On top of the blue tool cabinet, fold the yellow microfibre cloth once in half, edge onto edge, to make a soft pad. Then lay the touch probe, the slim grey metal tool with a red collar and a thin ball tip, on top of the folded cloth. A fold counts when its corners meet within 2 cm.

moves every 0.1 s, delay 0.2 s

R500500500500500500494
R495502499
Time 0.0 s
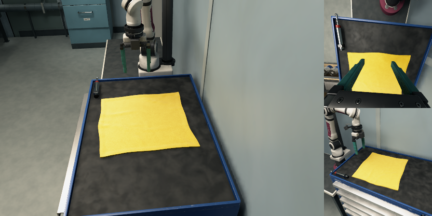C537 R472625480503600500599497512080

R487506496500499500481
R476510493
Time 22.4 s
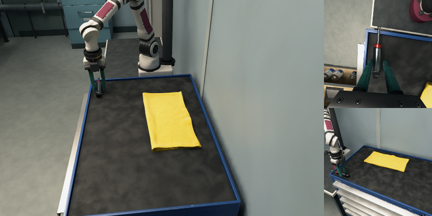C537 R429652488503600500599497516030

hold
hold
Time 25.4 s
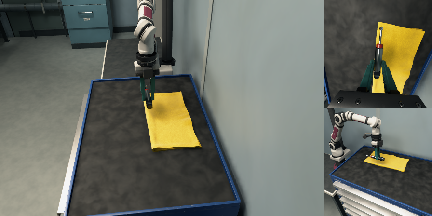C537 R485639448503600497599498517021

R532509476
R522514483
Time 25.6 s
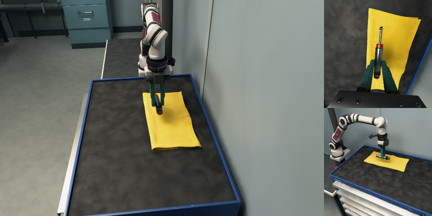C537 R496641441503600496598498518021

R512518490
R506519495
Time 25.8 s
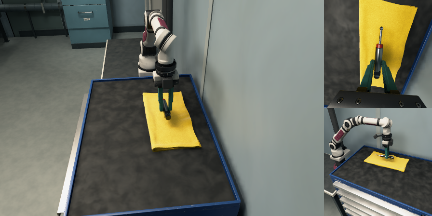C537 R500643438503600496598497518021

R502518498
R500511500
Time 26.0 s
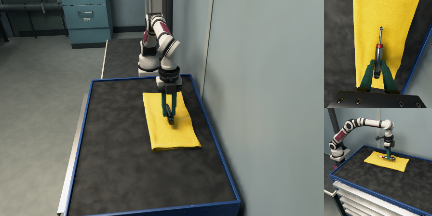C537 R503648436504600495598497518021

hold
hold
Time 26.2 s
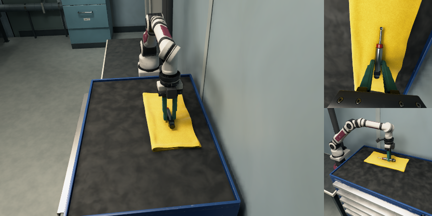C537 R503650436504600495598497518021

R500501500500500500521
hold
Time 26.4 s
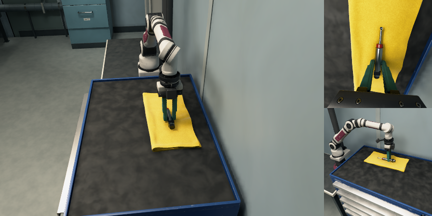C537 R503650436504600495598497518021

hold
hold
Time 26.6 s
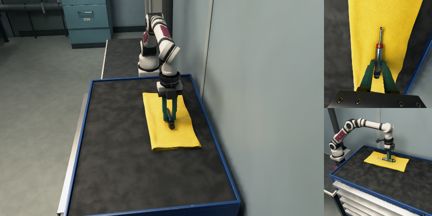C537 R503651436504600495598497518028

R500499500
R500493501
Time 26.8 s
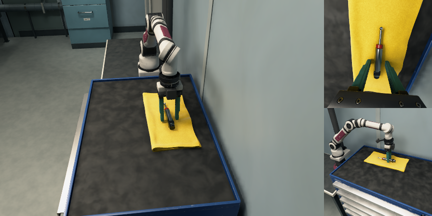C537 R503651436504600495598497518042

R500485502500500500503
R499475505
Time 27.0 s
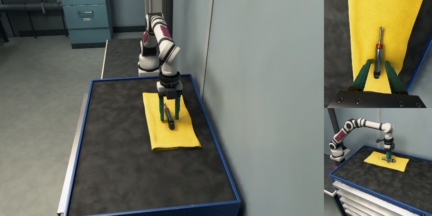C537 R503650436504600495598497518042

R498468509
R498463513
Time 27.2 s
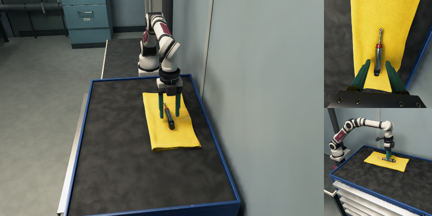C537 R503644437504600495598497518045

R498462517500500500504
R497465519
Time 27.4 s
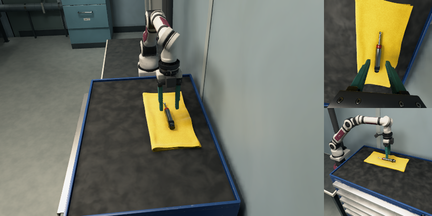C537 R502636440504600494598497518045

R497469519
R498476515
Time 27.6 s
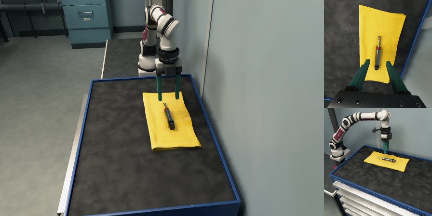C537 R502630443504600494598497518049

R499484510
R500492505
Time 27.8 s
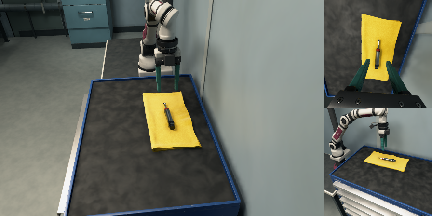C537 R501624447504600494598497518049

R500498502
hold
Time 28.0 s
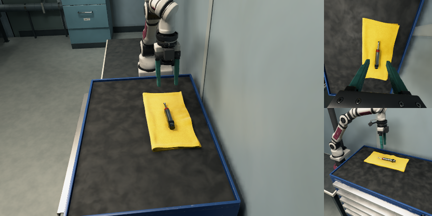C537 R501621449504600494598497518049

hold
R500500500
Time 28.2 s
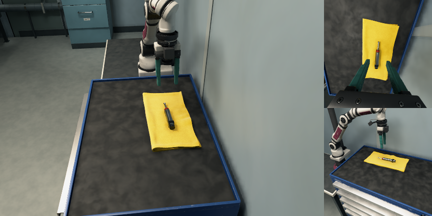C537 R501621449504600494598497518049

hold
hold
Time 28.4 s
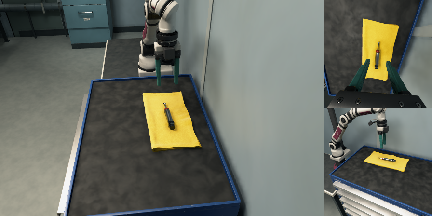C537 R501621449504600494598497518049

hold
hold
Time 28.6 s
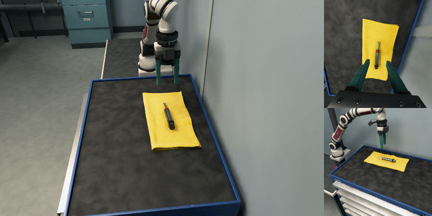C537 R501621449504600494598497518049

hold
hold
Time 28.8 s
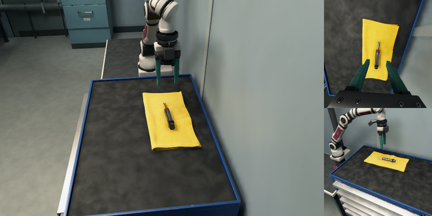C537 R501621449504600494598497518049

done
